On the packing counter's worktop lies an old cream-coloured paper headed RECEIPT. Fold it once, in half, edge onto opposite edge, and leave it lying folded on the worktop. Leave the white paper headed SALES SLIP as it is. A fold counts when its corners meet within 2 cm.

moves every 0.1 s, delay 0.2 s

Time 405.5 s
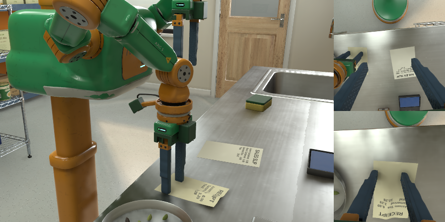C519 R501594403500600499553501584042e466503383 L507542441499600500541500591080e520491490

R500504501501500500496
hold
R500504501501500499495
hold
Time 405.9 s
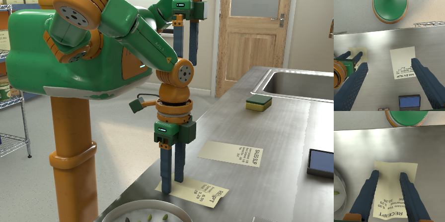C519 R501594403500600499553501584039e466503383 L507542441499600500541500591080e520491490

R500504502501500500507
R500503502
R500502501501500500509
R499500500
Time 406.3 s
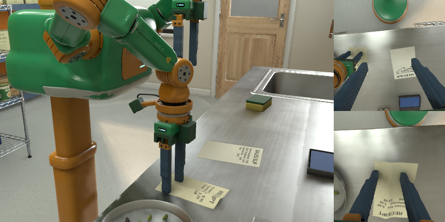C519 R501594403500600499553501585041e467503383 L507542441499600500541500591080e520491490

R498497500
R499491500
R499486503500500500516
R499486507500500500500
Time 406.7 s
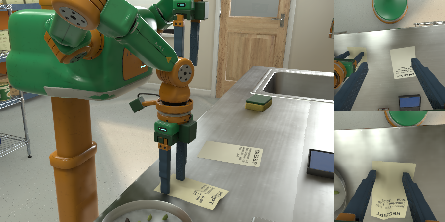C519 R501592403500600500554500584048e465502383 L507542441499600501541500591080e520491490

R499489509500500500516
R500494509
R499498508
R499500505
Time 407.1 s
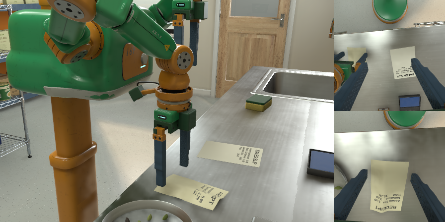C519 R501588405500600500553500585080e464500384 L507542441499600500541500591080e520491490

hold
hold
R499505499
R499510497
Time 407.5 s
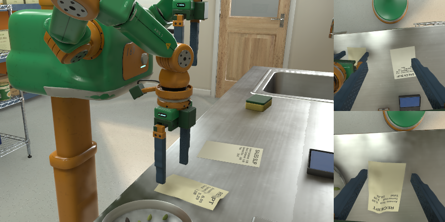C519 R501588406500600500553500584080e465500384 L507542441499600500541500591080e520491490

R499512497
R499512499
R500509500
R500507501500500500497
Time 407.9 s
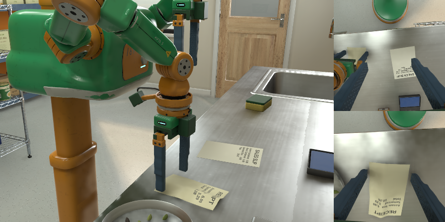C519 R500593405500600500553500585080e466502383 L507542441499600500541500591080e520491490

hold
R499502502
R499502501500500499490
R499502501500500499490
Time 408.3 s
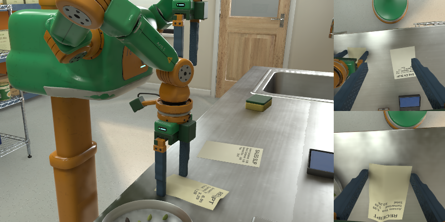C519 R501594405500600500553500585077e467503384 L507542441499600500541500591080e520491490

R500502502
hold
R500502502501500500490
hold
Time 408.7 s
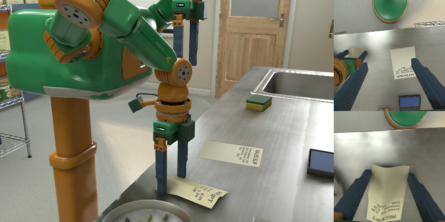C519 R500594405500600499553500585068e467503384 L507542441499600500541500591080e520491490

hold
hold
R500501502500500500490
hold
R500501502500500500497
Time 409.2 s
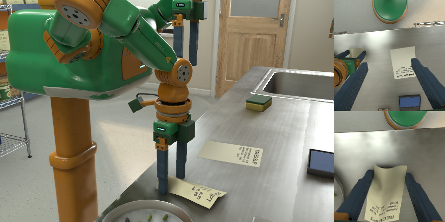C519 R501594405500600500553500585049e467503384 L507542441499600500541500591080e520491490

R499501501500500500490
R499501501500500500490
hold
R499501501500500500490
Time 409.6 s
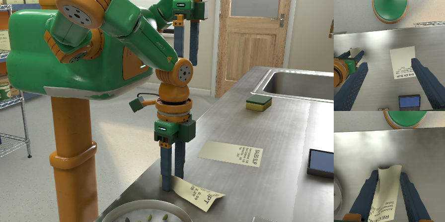C519 R501594405500600500553500585036e467503383 L507542441499600500541500591080e520491490

R499500501500500500490
R499500500500500500490
R499499500500500500490
R499499501500500500492
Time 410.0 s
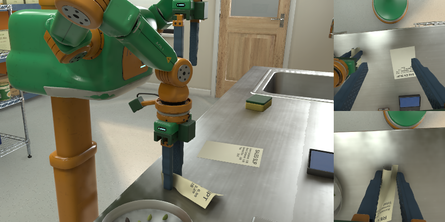C519 R501594405501600500553499585017e466503383 L507542441499600500541500591080e520491490

R499499502499500500492
R500499502499500500495
hold
R500500501500500500535
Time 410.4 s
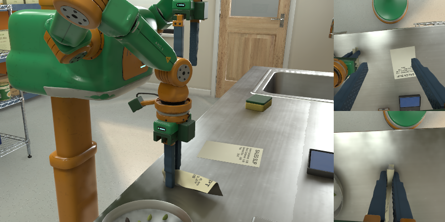C519 R501594405501600500553500585006e466502383 L507542441499600500541500591080e520491490

hold
R499500501500500500540
R499499501500500500540
R499499501500500500535
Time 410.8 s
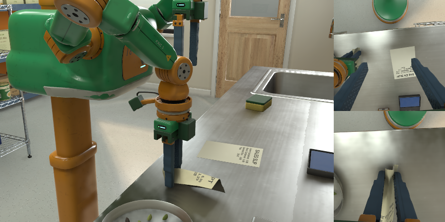C519 R501594405501600500553500585038e466502383 L507542441499600500541500591080e520491490

hold
hold
hold
hold
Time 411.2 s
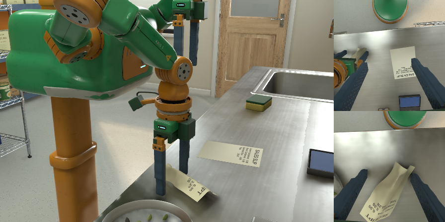C519 R501593405500600500553500585080e466502383 L507542441499600500541500591080e520491490

R504500502500507500500
R508500501500514500500
R510499500500517500500
R511499499500517500500e505505500
R509500499500516500500e504509498
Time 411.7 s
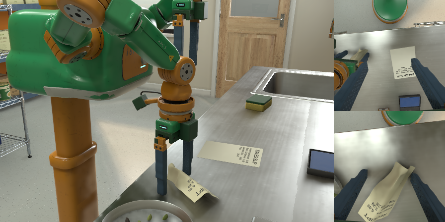C519 R503593405500600500563500577080e468502384 L507542441499600500541500591080e520491490

R506500499500513500500e502507498
R502500499500508500500
hold
hold
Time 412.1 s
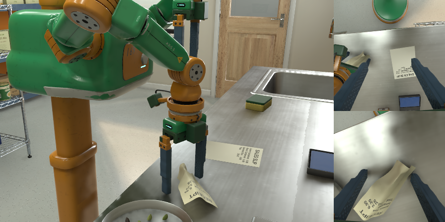C519 R506593404500600500578500562080e469505384 L507542441499600500541500591080e520491490

R500499502
R499499502
R494500505
R489500508
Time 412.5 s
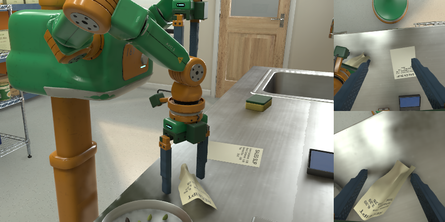C519 R506593404500600500579500561080e469504384 L507542441499600500541500591080e520491490

R484499511
R482499513
R484499511
R488497509
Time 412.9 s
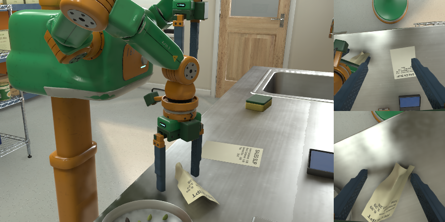C519 R502593407501600500579500561080e467503384 L507542441499600500541500591080e520491490

R493494506
R497491504
R502490503
R504491502
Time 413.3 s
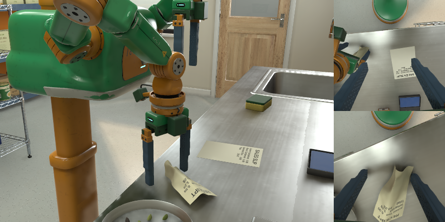C519 R498591409501600500579500561080e465501384 L507542441499600500541500591080e520491490

R503494502
hold
R500500501
hold
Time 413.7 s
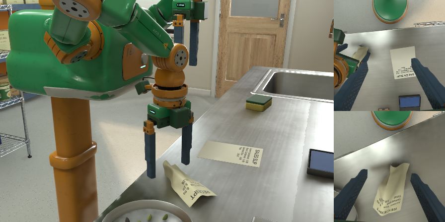C519 R499588410500600500579500561080e465500384 L507542441499600500541500591080e520491490

R500500500
R504500496
R509501490500502500500
R515503483499503500500
R520504477499504500500
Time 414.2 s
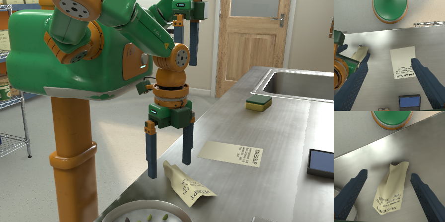C519 R500588408500600500579500561080e465501384 L507542441499600500541500591080e520491490

R521506475499504499500
R520507477499503499500
R515507483499502499500
R510507489499502499500
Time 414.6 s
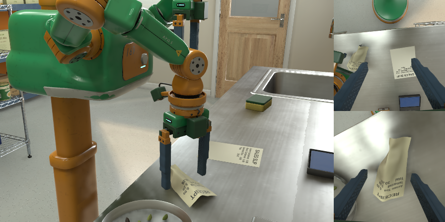C519 R508591399500600501582500557080e468505383 L507542441499600500541500591080e520491490

R504508495
R501507499
R499504501
R499502501
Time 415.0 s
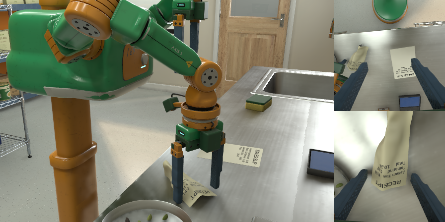C519 R512594395500600501583500555080e470507383 L507542441499600500541500591080e520491490

hold
R500502501500500500493
hold
R500502501
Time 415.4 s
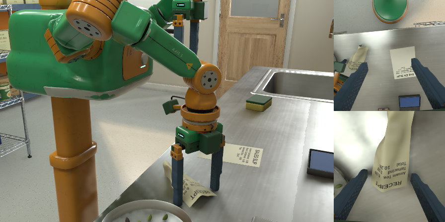C519 R512594395500600500583500555080e470507383 L507542441499600500541500591080e520491490

hold
hold
R500502501500500499490
hold
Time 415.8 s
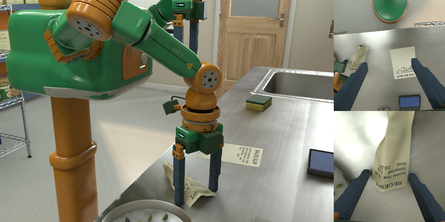C519 R512594395499600500583501555073e471507384 L507542441499600500541500591080e520491490

hold
hold
hold
R500502502501500499490
hold
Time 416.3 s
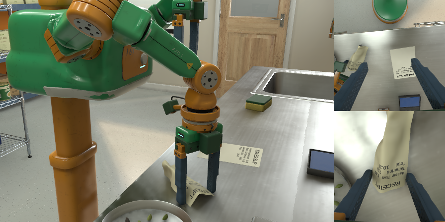C519 R512594394500600499584501555063e471507384 L507542441499600500541500591080e520491490

R500502502501500500497
hold
R501502502500500499490
hold
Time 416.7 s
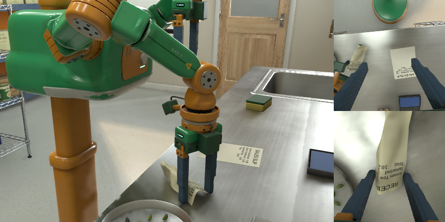C519 R512594394499600500584501555052e471507384 L507542441499600500541500591080e520491490

R501502502501499499497
hold
R501502502500500499490
hold
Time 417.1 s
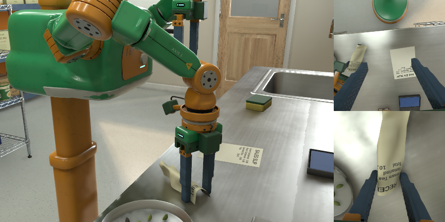C519 R512594394500600500583500555040e470507383 L507542441499600500541500591080e520491490

R501502502
R501502502501500500500
R501502502501500500490
R501501502501500499490
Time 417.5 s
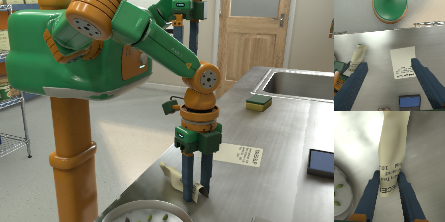C519 R512594394500600499584501555031e471507384 L507542441499600500541500591080e520491490

R500501501500500499496
hold
R501501502500499499491
hold
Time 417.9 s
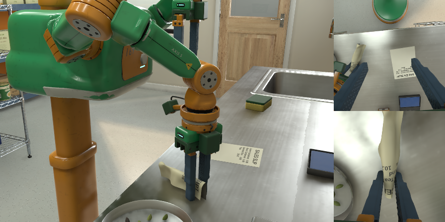C519 R512594394500600499584500555018e471507384 L507542441499600500541500591080e520491490

R501501502501500500500
hold
R501501502500500499495
R501500502500500499495
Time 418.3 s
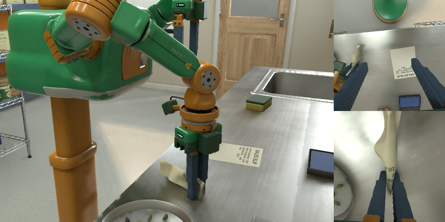C519 R512594394500600500584500555010e470507383 L507542441499600500541500591080e520491490

hold
hold
hold
hold
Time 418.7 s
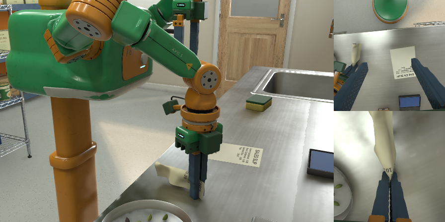C519 R512594395500600500584500555002e470507383 L507542441499600500541500591080e520491490

hold
hold
hold
hold
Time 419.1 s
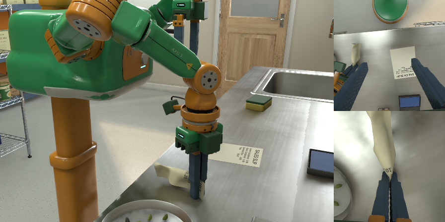C519 R512594395500600500584500555002e470507383 L507542441499600500541500591080e520491490

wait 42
R499500501500500500533
hold
hold
hold
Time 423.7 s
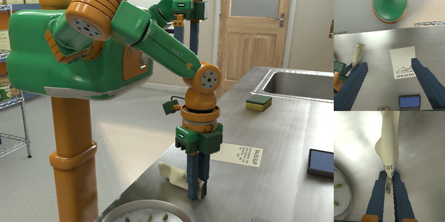C519 R512594395500600500584500555035e470507383 L507542441499600500541500591080e520491490

R499500502500500500525
R498499503
R495498506500500500516
R493495511
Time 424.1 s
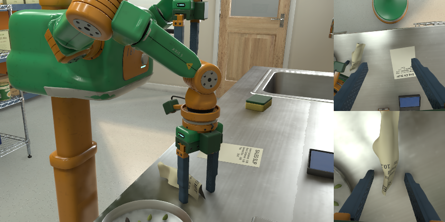C519 R512594395500600500584500555060e470507383 L507542441499600500541500591080e520491490

R490494516
R488494519
R489496518
R492498514
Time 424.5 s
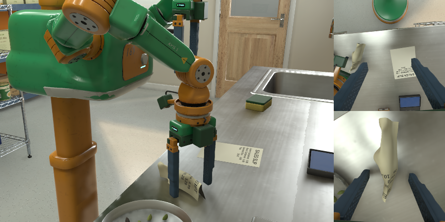C519 R508592400501600500584500555072e469504384 L507542441499600500541500591080e520491490

R495499508
hold
hold
hold
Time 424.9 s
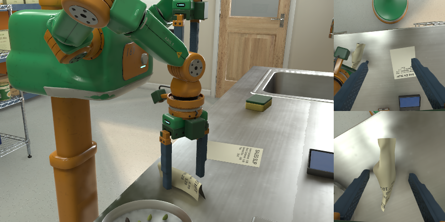C519 R506591403501600500584500555072e468502384 L507542441499600500541500591080e520491490

hold
R498501501500498500486
R497503500500497500470
R497503500500497500500
R497502500500498500485
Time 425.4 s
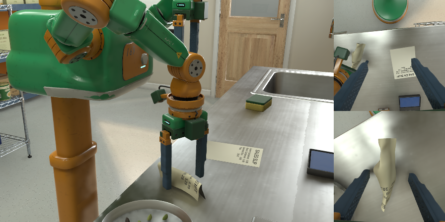C519 R506592403500600500583500556051e468503384 L507542441499600500541500591080e520491490

hold
R499501501500499500490
R499500501500499500490
R499499501500500500492
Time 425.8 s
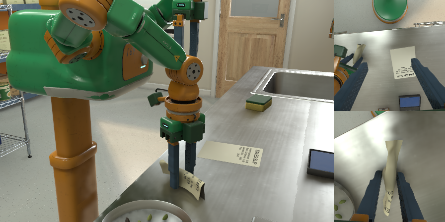C519 R505593403500600500581500558018e468503384 L507542441499600500541500591080e520491490

R499500501499500500492
R499501501499500500495
R500500502500500500495
R500498502501500499500
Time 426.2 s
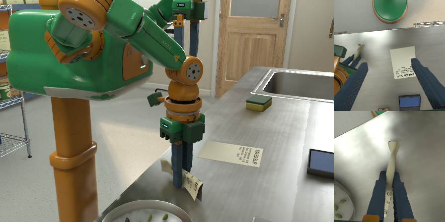C519 R505593403500600500581500559008e468503384 L507542441499600500541500591080e520491490

R501497502503498496500
R503497502506495492500
R506497502509493488500
R507497502511491485500
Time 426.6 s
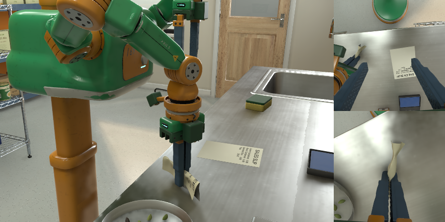C519 R506592403506600505578492562003e464504382 L507542441499600500541500591080e520491490

R508497502513490484500
R508498503514490485500e472520490
R508499503514491486500e480517494
R507500503514491486500e486516496
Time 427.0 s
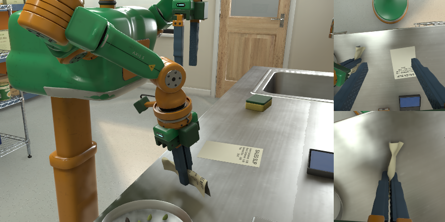C519 R509591403522595523567468567003e451512376 L507542441499600500541500591080e520491490

R507500502514491487500e489519496
R506501501514490488500e496519497
R504502502513491490500
R504501502510494491514
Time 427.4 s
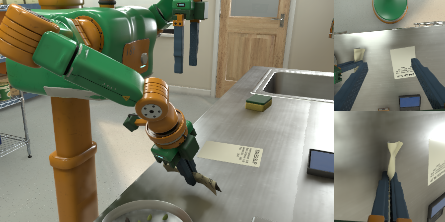C519 R512591405535579550547439564003e446519374 L507542441499600500541500591080e520490490

R503497500505497495500
R500495499501499498521
R496495494499500500500
R492497488497500501507
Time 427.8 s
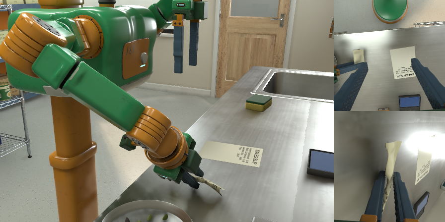C519 R513590406538570561537429559024e449519374 L507542442499600500541500591080e520491490

R491497486497500502500
R490497487496500503500
R490495489494500504500
R492493491491498504500e499488502
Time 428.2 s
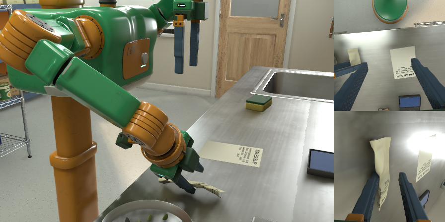C519 R511589400537573558539431561035e446518374 L507542440499600501541500591080e520491490

R494491495487491501500e503484503
R497491498482482497495
R498491500476471495500
R498491500472463495497
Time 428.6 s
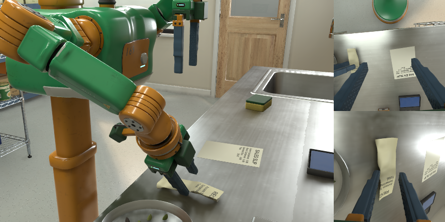C519 R508586396531582549535443574035e445512376 L507542441499600500541500591080e520491490

R498496501472459496500
R499502502474457498497
R500504504478456500500
R501504505481456502497
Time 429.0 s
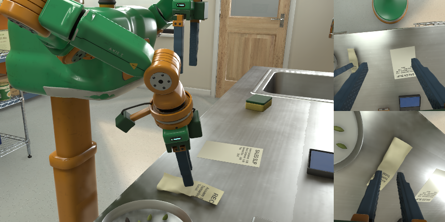C519 R507584395516595526485477596024e454502380 L507542441499600501541500591080e520491490

R502503506484458503500
R502502506488462503500e521502507
R501501505493472502500e512506502
R501500504496482501500e507504501
